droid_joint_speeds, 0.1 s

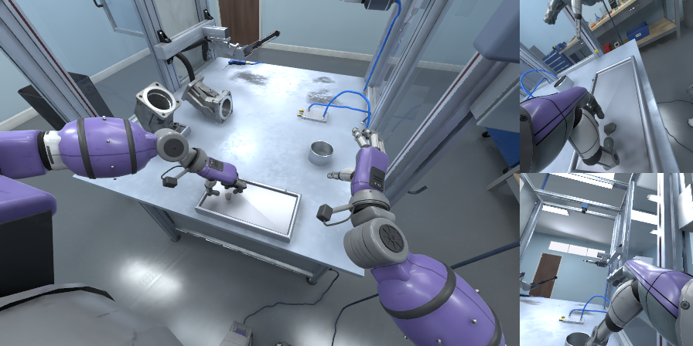R joints 21 34 -49 126 -46 -54 95, 458 -56 195, 78 34 -52, 61 -25 75, 96, tips 15 -12 123, 21 106 124, 4 106 125, -13 107 122. L joints 58 71 -80 109 94 -38 -40, 356 229 31, 0 0 -100, -42 91 0, 23, tips 17 -20 106, 17 -73 107, 6 -44 75, -10 -40 66. Torso joints 541. Camera 74 25 531, 60 21 -77, 33 -94 0

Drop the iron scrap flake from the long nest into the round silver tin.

[0.00, 0.00, 0.00, 0.00, 0.00, 0.00, 0.00, 0.00, 0.000, 0.000, 0.000, 0.000, 0.000, 0.000, 0.000, 0.000, 0.000, 0.000, 0.000, 0.000, -0.04, -0.04, -0.01, -0.05, -0.01, 0.04, -0.03, 0.76, 0.000, 0.000, 0.000, 0.000, 0.000, 0.000, 0.000, 0.000, 0.000, 0.000, 0.000, 0.000, 0.000]
